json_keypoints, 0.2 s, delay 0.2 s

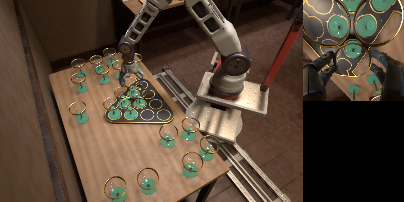R 420 -501 102, 0 0 -100, 37 -93 0, 84, tips 19 -52 147, 18 47 147, -18 46 147, -18 -48 147. Base. Camera 1179 -32 927, -61 -28 -75, -39 92 -2
{"arm": {"points": [420.4, -500.6, 221.6, 401.2, -452.4, 101.6, 439.5, -548.8, 101.6], "thumb": [18.6, -52.5, 146.8], "index": [18.4, 47.2, 146.7], "middle": [-18.4, 45.8, 146.9], "ring": [-18.4, -48.3, 146.7]}, "base": [0.0, 0.0, 0.000]}

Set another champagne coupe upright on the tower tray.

{"arm": {"points": [420.5, -500.6, 221.7, 397.5, -443.1, 101.7, 443.2, -558.1, 101.7], "thumb": [18.7, -60.0, 146.9], "index": [18.4, 59.2, 146.7], "middle": [-18.4, 59.8, 146.9], "ring": [-18.4, -59.3, 146.7]}}
